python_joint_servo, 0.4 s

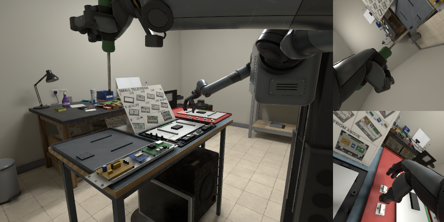R joints -10 86 -19 106 35 -43 74, 504 -536 74, 3 0 -100, 85 -52 3, 65, tips 17 6 124, 27 87 125, 6 88 125, -13 40 67. L joints 120 144 -121 116 -43 21 40, 513 492 453, 88 45 -12, -44 89 13, 0, tips 23 -35 94, 25 -44 66, 6 -38 65, -13 -38 60. Torso joints 729. Base. Camera 202 795 370, 34 -92 -22, -94 -34 -1
right.servo_j([-0.183, 1.497, -0.336, 1.847, 0.615, -0.749, 1.295])
right.gripper.move(0.065)
right.move_thumb(0.017, 0.006, 0.124)
right.move_index(0.027, 0.087, 0.125)
right.move_middle(0.006, 0.088, 0.125)
right.move_ring(-0.013, 0.040, 0.067)
left.servo_j([2.088, 2.510, -2.106, 2.023, -0.756, 0.366, 0.694])
left.gripper.move(0.000)
left.move_thumb(0.023, -0.035, 0.094)
left.move_index(0.025, -0.044, 0.066)
left.move_middle(0.006, -0.038, 0.065)
left.move_ring(-0.013, -0.038, 0.060)
torso.move(0.729)
base.move(0.000, 0.000, 0.000)

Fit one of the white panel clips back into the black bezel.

right.servo_j([-0.164, 1.481, -0.356, 1.763, 0.646, -0.693, 1.235])
right.move_index(0.028, 0.087, 0.125)
left.servo_j([2.084, 2.509, -2.102, 2.024, -0.757, 0.367, 0.698])
left.move_thumb(0.023, -0.036, 0.094)
left.move_index(0.025, -0.045, 0.064)
left.move_middle(0.006, -0.037, 0.060)
